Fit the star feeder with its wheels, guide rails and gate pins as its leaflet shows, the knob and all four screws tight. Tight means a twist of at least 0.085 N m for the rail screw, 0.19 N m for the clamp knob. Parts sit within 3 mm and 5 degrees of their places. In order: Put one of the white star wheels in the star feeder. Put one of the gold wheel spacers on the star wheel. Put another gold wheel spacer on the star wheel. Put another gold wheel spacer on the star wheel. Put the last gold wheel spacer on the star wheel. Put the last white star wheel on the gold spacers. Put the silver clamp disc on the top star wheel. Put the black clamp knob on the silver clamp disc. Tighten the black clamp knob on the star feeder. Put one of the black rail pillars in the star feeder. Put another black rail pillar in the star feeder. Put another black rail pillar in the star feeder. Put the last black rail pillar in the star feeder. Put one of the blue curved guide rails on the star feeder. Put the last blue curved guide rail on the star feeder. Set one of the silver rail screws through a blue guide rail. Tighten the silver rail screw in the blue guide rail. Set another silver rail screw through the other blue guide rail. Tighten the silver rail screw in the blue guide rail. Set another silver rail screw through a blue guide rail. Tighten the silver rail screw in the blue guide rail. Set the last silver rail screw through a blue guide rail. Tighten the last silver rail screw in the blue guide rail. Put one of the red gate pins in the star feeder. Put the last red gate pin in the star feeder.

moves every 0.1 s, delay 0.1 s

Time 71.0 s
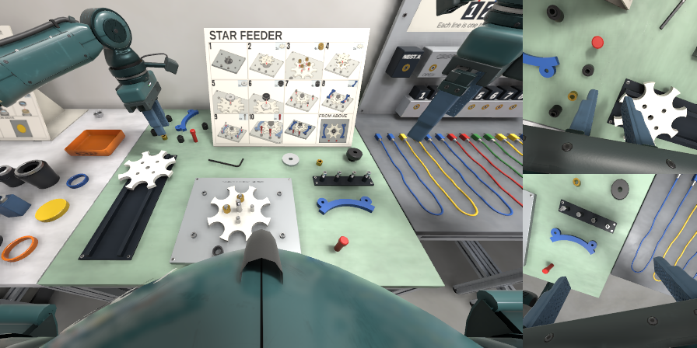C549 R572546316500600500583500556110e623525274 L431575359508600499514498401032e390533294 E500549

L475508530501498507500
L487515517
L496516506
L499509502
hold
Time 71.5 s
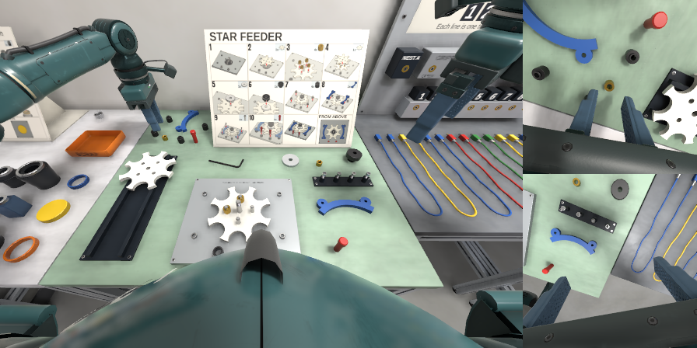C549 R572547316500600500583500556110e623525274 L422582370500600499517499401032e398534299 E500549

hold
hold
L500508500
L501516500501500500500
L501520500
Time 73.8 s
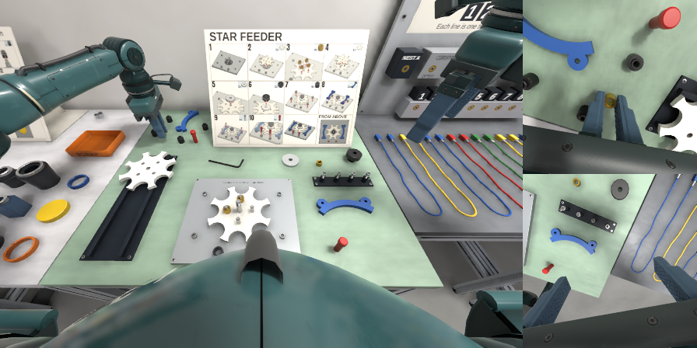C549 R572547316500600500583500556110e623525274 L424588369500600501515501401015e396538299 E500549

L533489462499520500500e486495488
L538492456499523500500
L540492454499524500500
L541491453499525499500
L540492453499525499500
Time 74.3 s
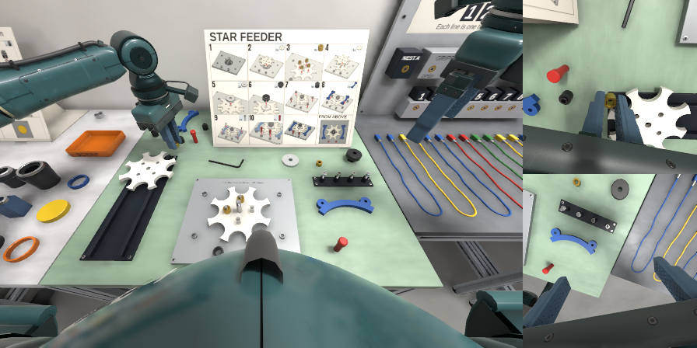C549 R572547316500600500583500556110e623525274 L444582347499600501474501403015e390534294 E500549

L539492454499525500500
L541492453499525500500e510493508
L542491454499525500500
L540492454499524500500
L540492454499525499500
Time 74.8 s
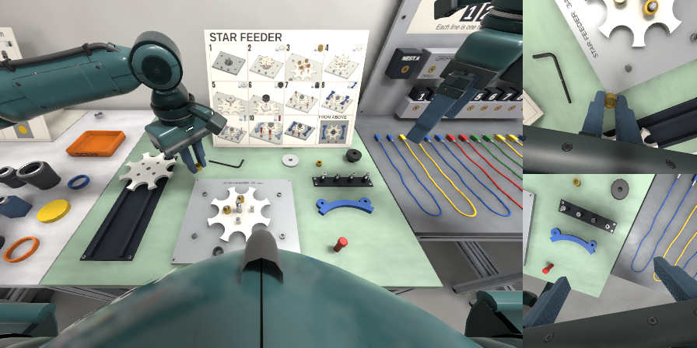C549 R572547316500600500583500556110e623525274 L466577321499600501433500426015e394532296 E500549

L540492455499524499500
L539493456499523500500
L533497462500521500500e532491516
L526503470500517499500
L516510482499510499500
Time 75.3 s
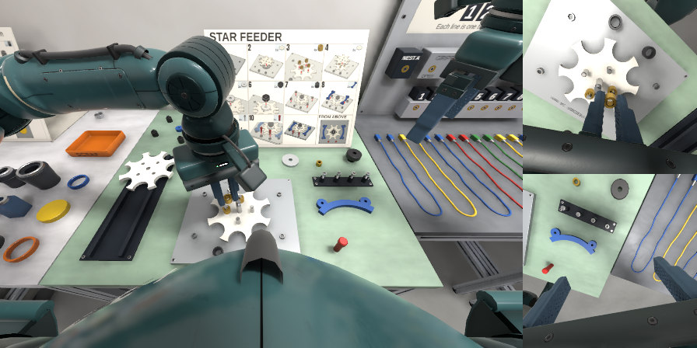C549 R572547316500600500583500556110e623525274 L485574298500600501408500461015e410528306 E500549

L506514493
L501510499
L500503500
hold
hold
L500501500
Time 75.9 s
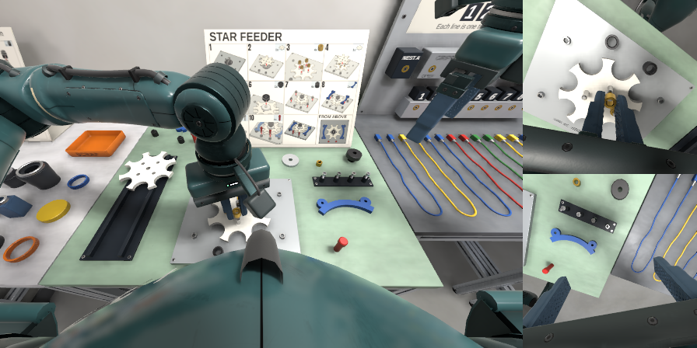C549 R572547316500600500583500556110e623525274 L488579295500600500406500466015e414530308 E500549

L500503500
L500504500
L501504500
L501504499
L500503499
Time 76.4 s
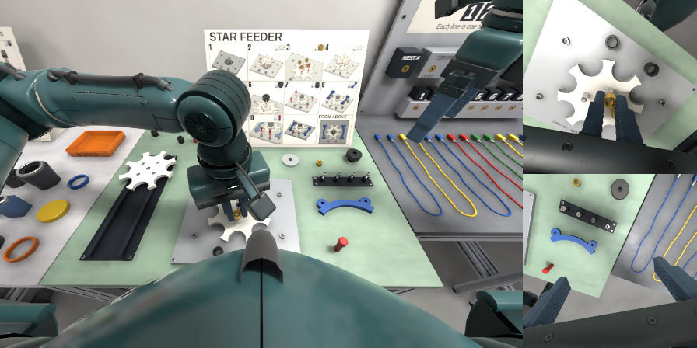C549 R572547316500600500583500556110e623525274 L489581295500600500406500466015e414531308 E500549

L500504500
L500505500
L500505500
L500506500
L500506500
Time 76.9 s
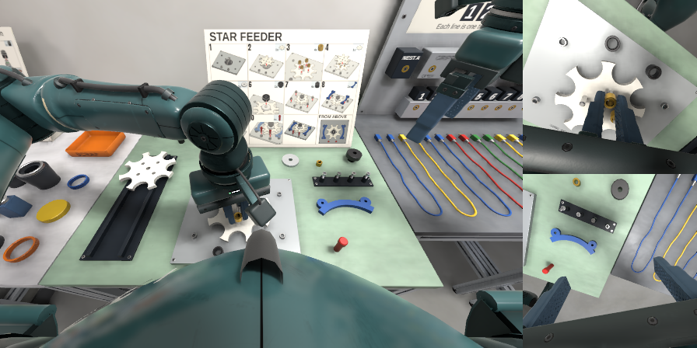C549 R572547316500600500583500556110e623525274 L488583295500600500406500466015e414532308 E500549

L500507500
L500506500
L500506500
L500505500
L500505500
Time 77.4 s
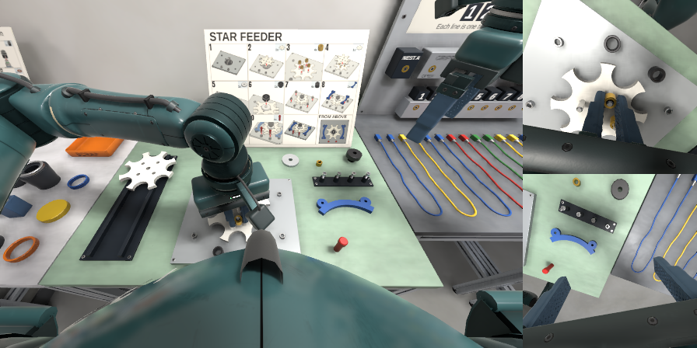C549 R572547316500600500583500556110e623525274 L488586295500600500406500466015e414534308 E500549

L500504500
L500502500
hold
hold
L500500500
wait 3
R493506505500501500460e497497504 L500500500500500500510
R485513511500503500460e494494508
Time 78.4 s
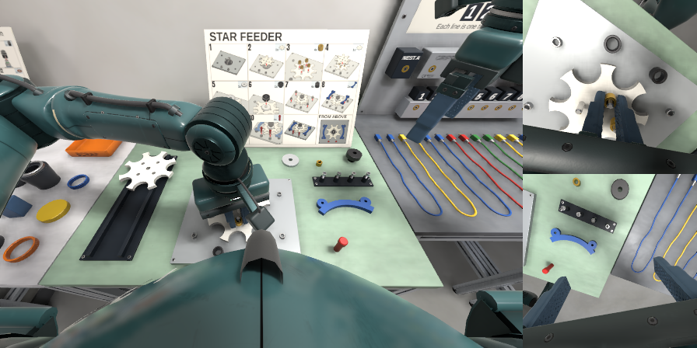C549 R572547316500600500583500556110e623525274 L488587295500600500406500466015e414535308 E500549

R478520517500505500460e490496515
R472525522500507500460
R466530526500508501460
R462533529500508501460
R461534529500508501460
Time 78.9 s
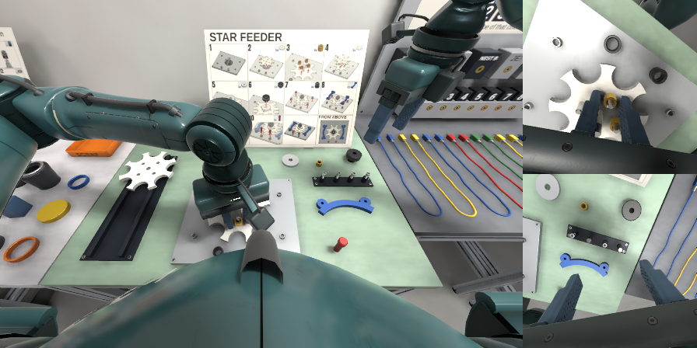C549 R559559326500600500588500547071e616525284 L488587295500600500406500466025e414535308 E500549

R462534528500508501500
R470532523500507500500
R478529517501506500500 L500498500
R487525510 L500491500
R495519504e498505502 L500482500
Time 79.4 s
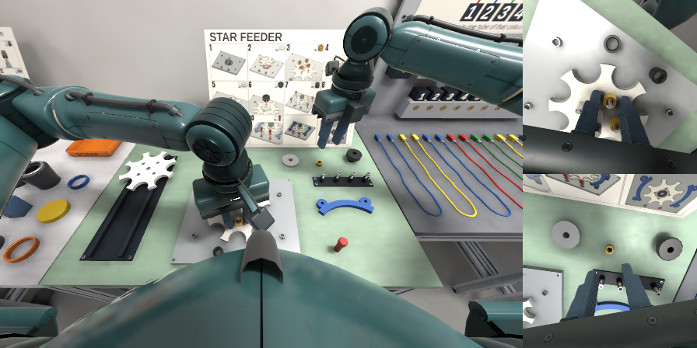C549 R541577340501600499594500535031e602530299 L488587295500600500406500466025e414535308 E500549

R499510501 L497473501500497500500
L492468504500492501500
L481473507500481500500
L471481510500469500500
L465485512500464500500
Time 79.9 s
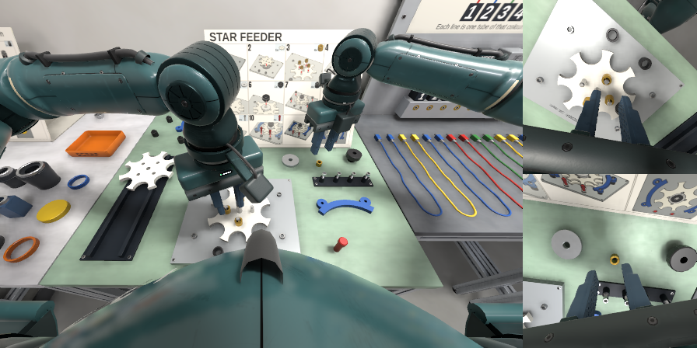C549 R540582341500600500594500534031e601532299 L484573296500600500412500452025e409528306 E500549

L465486513500464501500
L465486513500463501500e467491475
L465486513500464500500
L465486513500464500500
L465486513500463501500
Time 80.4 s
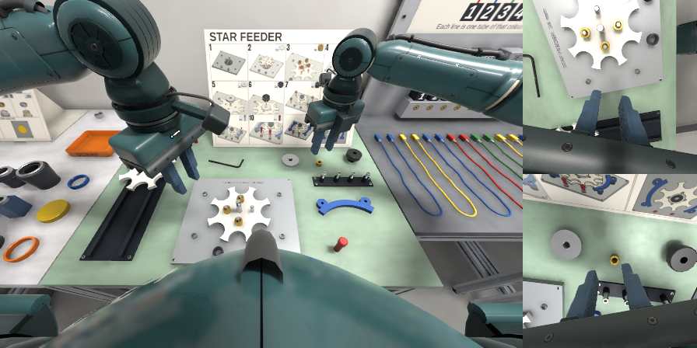C549 R540582341500600500594500534031e602532299 L465565303500600500463500407025e391524293 E500549

L465486513499463501500
L465486513500464500500
L465487513500464500500
L465487513500464501500e486497479
L465486513500464501500
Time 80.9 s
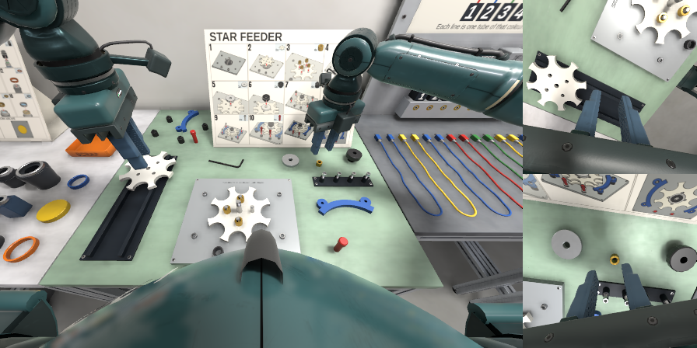C549 R540582341500600500594500534031e602532299 L445557311500600500533500406025e379524279 E500549

L467487512500465501500
L472494510500470500500
L479502508500478500500
L488509504500488501500
L495513502
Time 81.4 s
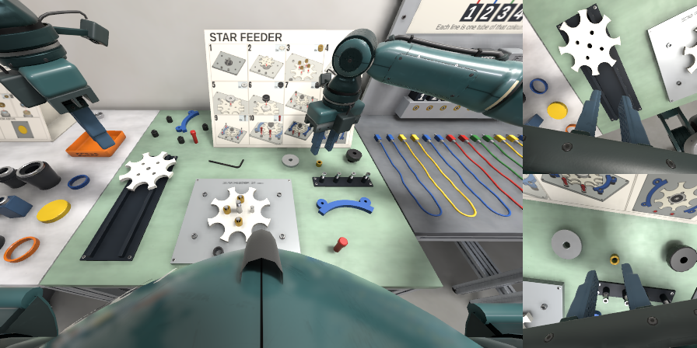C549 R540582341500600500594500534031e602532299 L429553317500600500580500440025e374525271 E500549

L499509501
hold
hold
hold
R503508501
R505517501
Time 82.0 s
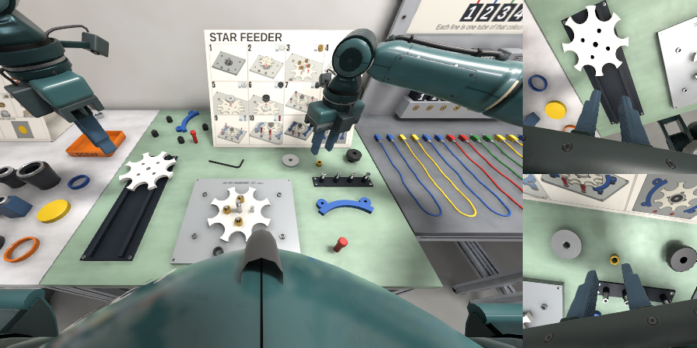C549 R540582341500600500594500534031e602532299 L427557317500600500582500443025e374526270 E500549

R505522500
R503522500500500501500
R502520501
R500517500 L500501500
R500509500
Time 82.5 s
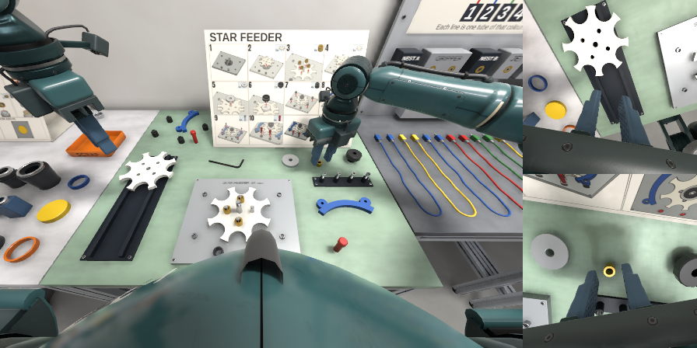C549 R542593341500600500594500534031e603537298 L427557317500600500582500443025e373526270 E500549

hold
hold
R500500500500500500476
hold
hold
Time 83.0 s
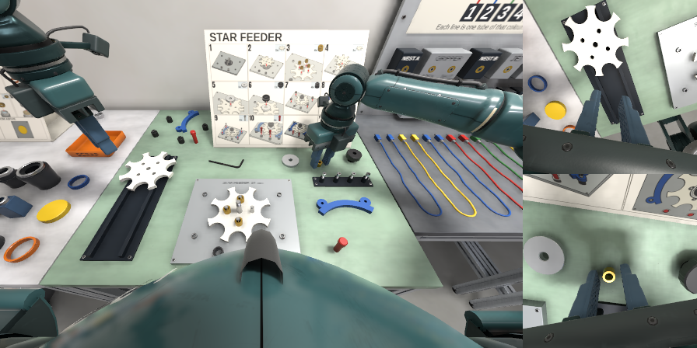C549 R542595341500600500594500534024e603538298 L427557317500600500582500443025e373526270 E500549

hold
hold
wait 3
R500491500
R499482499500499500500
R491479491500493500500
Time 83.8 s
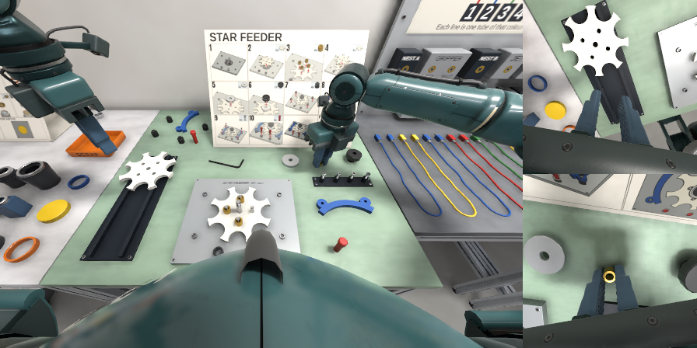C549 R542594341500600500594500534014e603538298 L427557317500600500582500443025e373526270 E500549

R481480482500485499500
R470484472500477499500e488490508
R463487466500471500500e484491510
R460488463500469500500e480492512
R460488463500469500500e474493514
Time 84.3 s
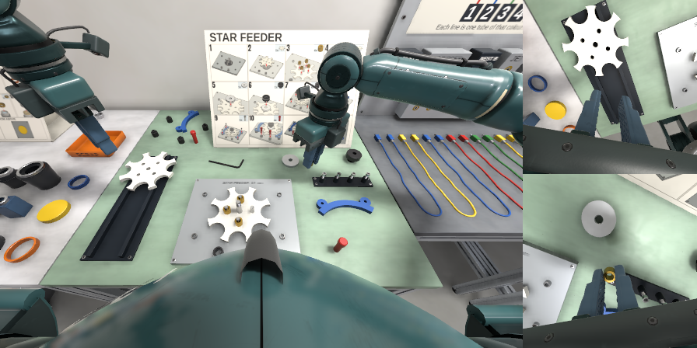C549 R530584330500600500577500563014e598533301 L427557317499600500582500443025e373526270 E500549

R460488463500468500500e471491514
R461489464500469500500
R462489464499470500500
R464490466499471500500
R470496472500476500500
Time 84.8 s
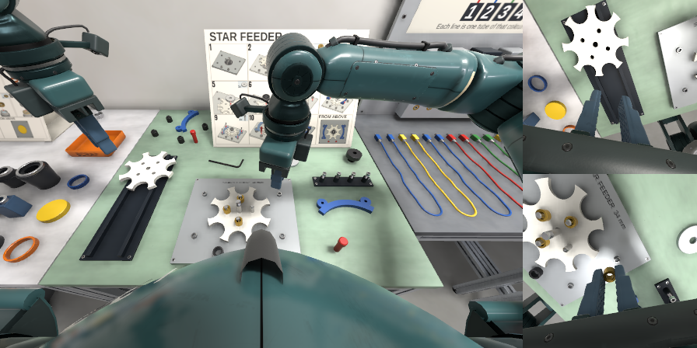C549 R508577310500600500528500596014e582528309 L427557317499600500582500443025e374526270 E500549

R478504479500482500500
R488510489500491500500
R496513496
R499509500500500501500
hold
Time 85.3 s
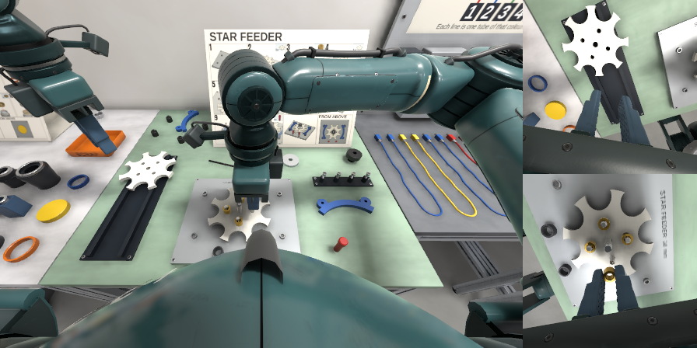C549 R497579300501600500500500600014e570529312 L427557317500600500582500443025e374526270 E500549

hold
hold
R500501500
R500503501
R499504502
R499504502
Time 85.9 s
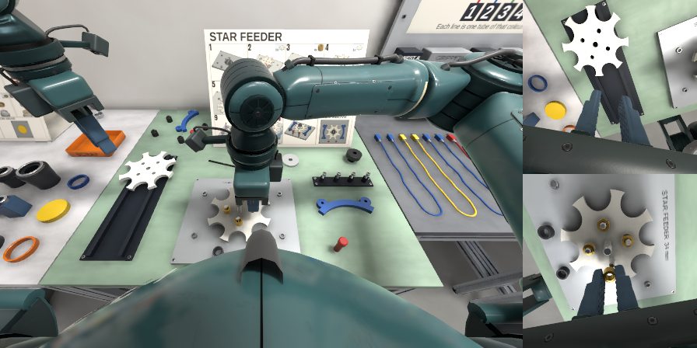C549 R497581301500600500500500600014e571530312 L427557317500600500582500443025e374526270 E500549

R499504502
R498504502
R498504501
R500505500
R500505500
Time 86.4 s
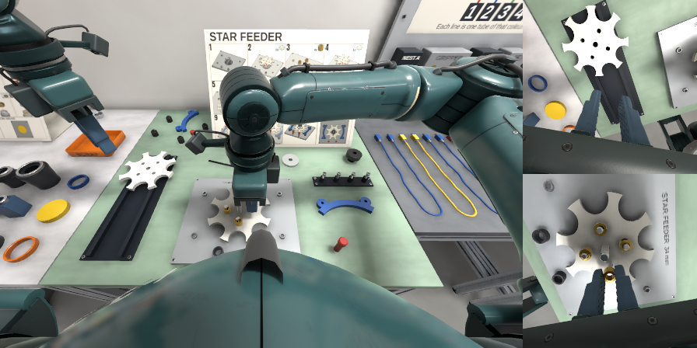C549 R496583302500600500500500600014e570531312 L427557317500600500582500443025e374526270 E500549

R500505500
R500506500
R500506500
R500505500
R500505500
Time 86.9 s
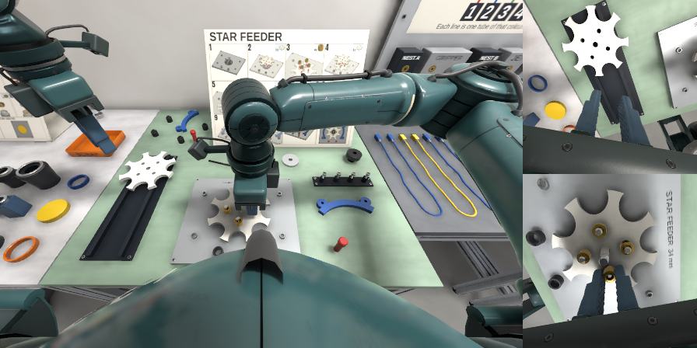C549 R496586302500600500500500600014e570533313 L427557317500600500582500443025e373526270 E500549

R500506500
R500506500
R500504500
hold
hold
R500501501500500500510 L500506504500494500540
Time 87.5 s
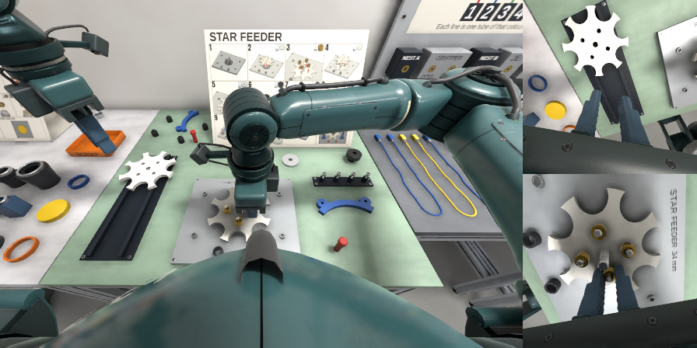C549 R496589302500600500500500600014e570535313 L427557317500600500582500443025e373526270 E500549

L499512510500488500540
L498519515500482500540
L499524519500476500540e502502505
L498529523500471500540
L498530525501470500540
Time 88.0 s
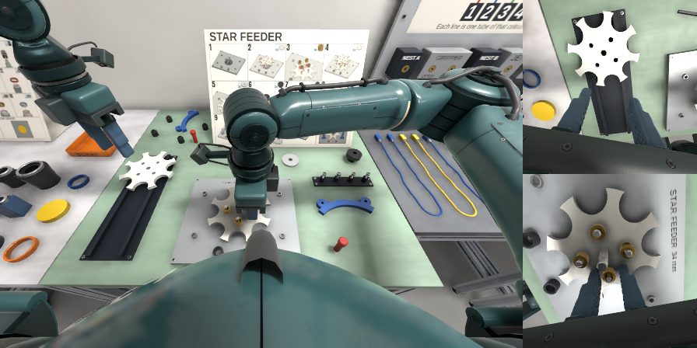C549 R497589302500600500500500600024e570535313 L427565323500600499594500467053e374527272 E500549

R500500500 L498529521501473500540
L499524516501479500539
L499520509500488500500
R500498500 L499515503
R500490499 L500508501
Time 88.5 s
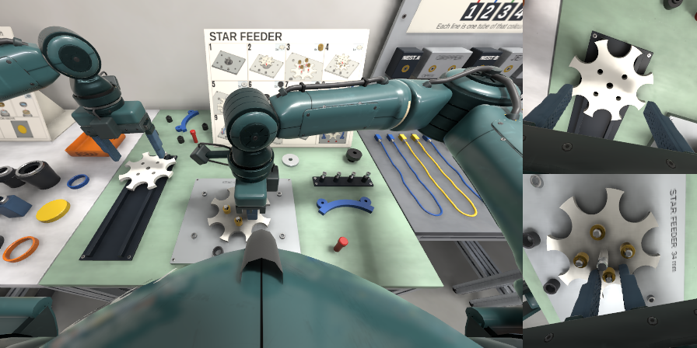C549 R496589302500600500500500600024e570535313 L426579333500600500599500510098e376531277 E500549

R502480500
R512475502500504500500
R525474505499509499500
R540476508499514499500e540484487
R551478510500519500500e552487480
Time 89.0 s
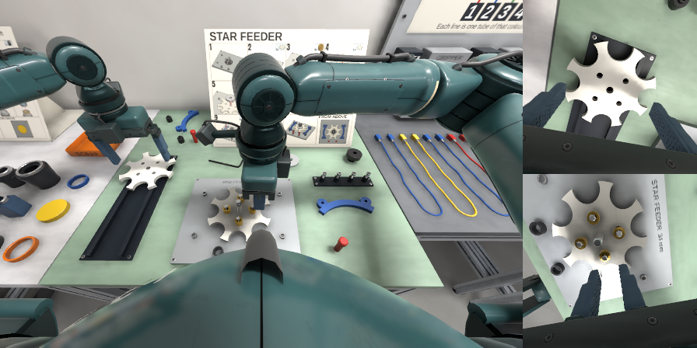C549 R502578303500600500507500600024e576530311 L426581333500600500599500510110e376532277 E500549

R555480510500520500500
R556480510500521500500
R556480511500521499500
R556480511500520499500
R557480511500521499500
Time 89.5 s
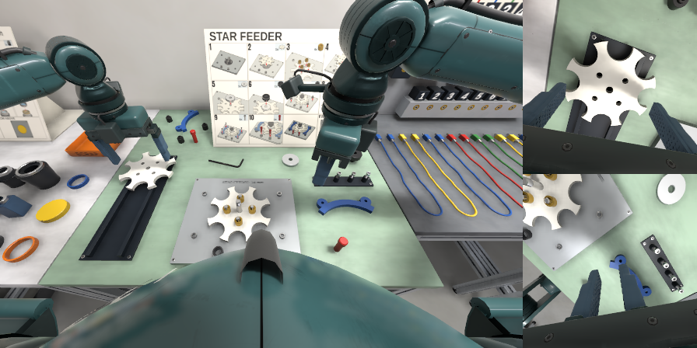C549 R532567308500600500544500590024e604525297 L426581333500600500599500510110e376532277 E500549

R556480511500521500500e533498463
R555480511500520500500e529498463
R554481510500519499500
R547487509499518499500
R538495508500515499500
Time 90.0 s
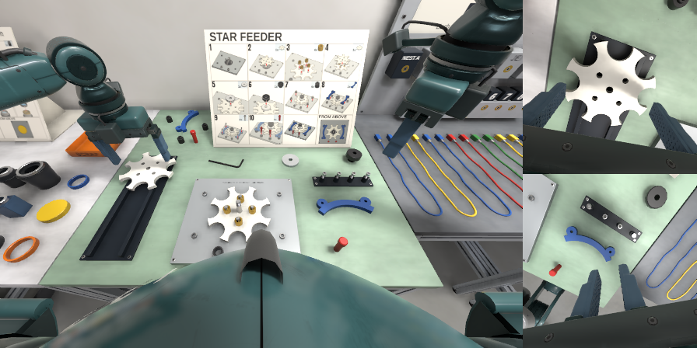C549 R562556313500600500575500567024e622526276 L426581333500600500599500510110e376532277 E500549

R523505505500508499500
R508513502
R501510501
hold
hold
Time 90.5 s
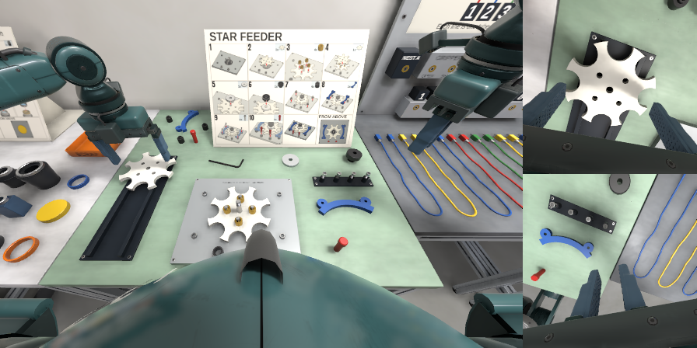C549 R573558315500600499583500556024e626528270 L426581333500600500599500510110e376532277 E500549

L500510500
L500520500501500499500
L499523500
R500500500 L499518500500500500500
L500511500
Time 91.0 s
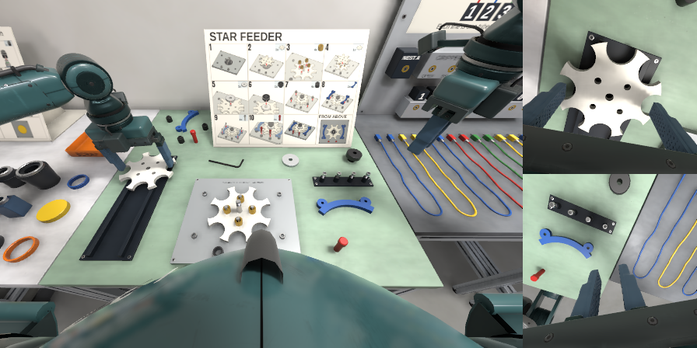C549 R573558315500600500583500556024e626528270 L426588333501600501599499510110e376534276 E500549

hold
hold
L500499500500500500476
hold
hold
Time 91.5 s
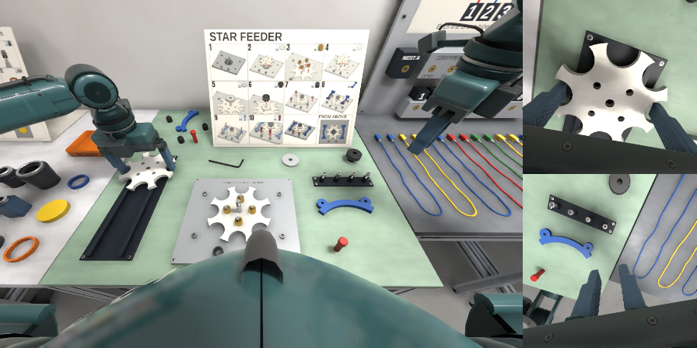C549 R573558315500600500583500556024e626528270 L426591333500600500600500510105e376535276 E500549

hold
hold
hold
L500490500
L502479499500501500500
L515477492500506500500e503490504
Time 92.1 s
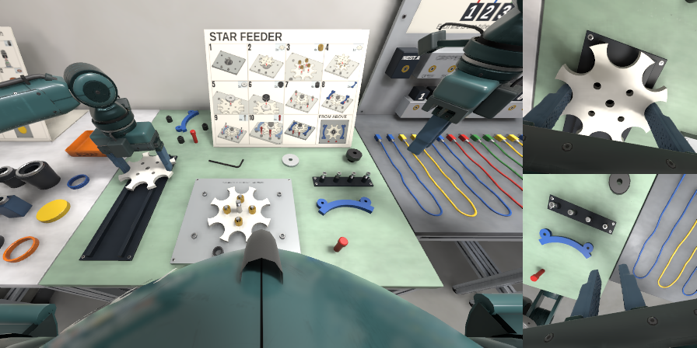C549 R573558315500600499583500556024e626528270 L426589333500600500600500510095e376535276 E500549

L530481485500512500500e507488509
L543485479500517500500
L550488474500520500500
L552489473500521500500
L552489474499521500500
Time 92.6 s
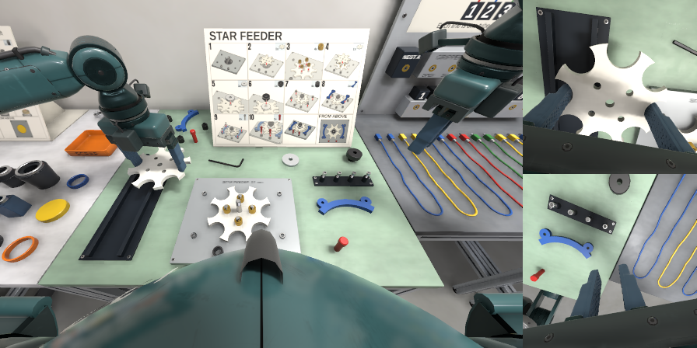C549 R573557315500600499583500556024e626528270 L444579324500600501599500485095e381529282 E500549

L553489474499522500500
L554489473500522500500e535486530
L552490473500521499500e540486528
L550490474500521499500e542489526
L544495478499519500500e540491522
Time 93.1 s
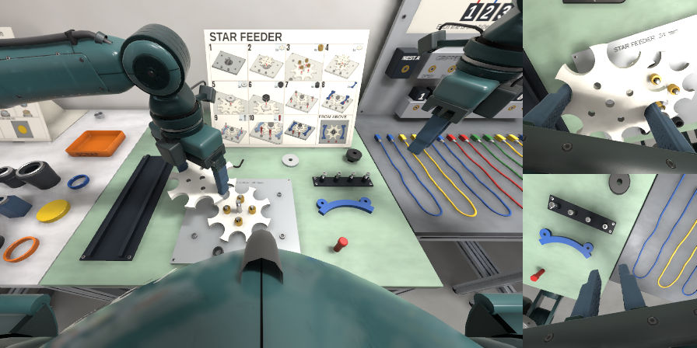C549 R573558315501600500583500556024e626528270 L473573309500600501585501447095e398523299 E500549

L535502483499515500500
L520510490500508499500
L507513497
L501509499
hold
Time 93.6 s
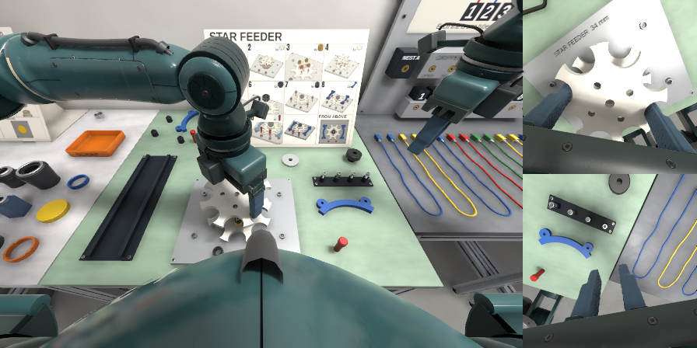C549 R573558315501600499583500556024e626528270 L488576302500600500570500429095e413522306 E500549

L500500500
hold
hold
L500502500
L500503500
L500504500
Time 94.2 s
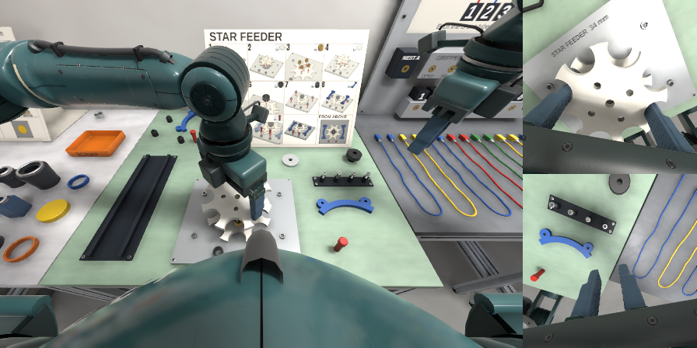C549 R573558315500600500583500556024e626528270 L488577302500600500571500429095e413523306 E500549

L500505500
L500505500501500502500
L500505500503500503500
L500505500503500503500
L500505500503500503500
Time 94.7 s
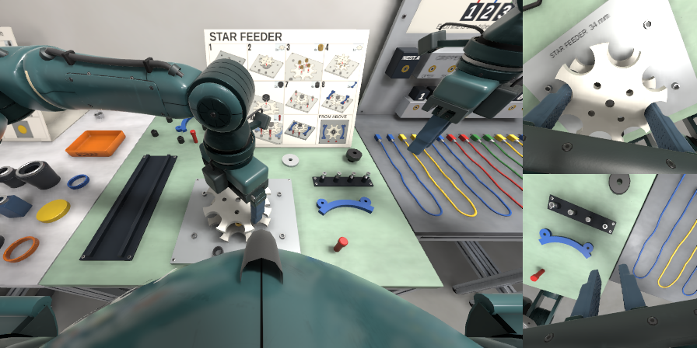C549 R573558315500600500583500556024e626528270 L488580301497600503571504429095e414524307 E500549

L500505500
L500505499
L500504500
L499502502
L499502502499500499500
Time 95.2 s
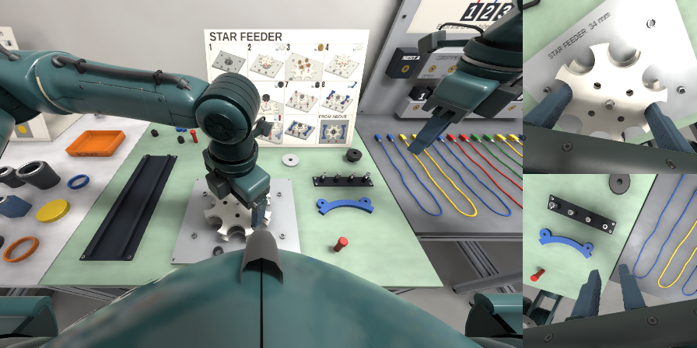C549 R573558315500600500583500556024e626528270 L488582301495600505570507429095e416524308 E500549

L499503501498500498500
L499504501498500497500
L500504500498500497500
L500505500498500498500
L500505500
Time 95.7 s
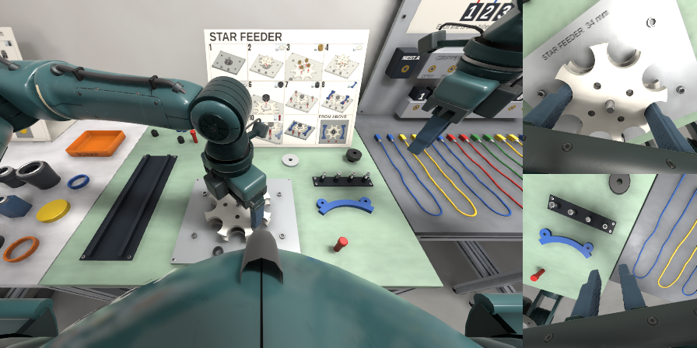C549 R573558315500600500583500556024e626528270 L488584301500600501571501429095e413527307 E500549

hold
hold
hold
L500501500500500500512
hold
hold
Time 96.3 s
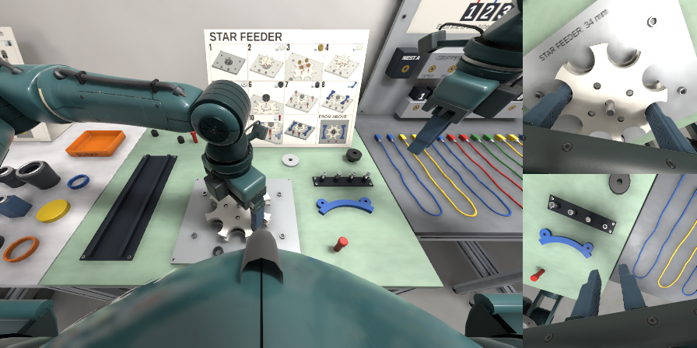C549 R573558315500600500583500556024e626528270 L488585301500600500570500429102e413528307 E500549

hold
L500495500
L500485500
L504479506500499500460
L512480516500497500460
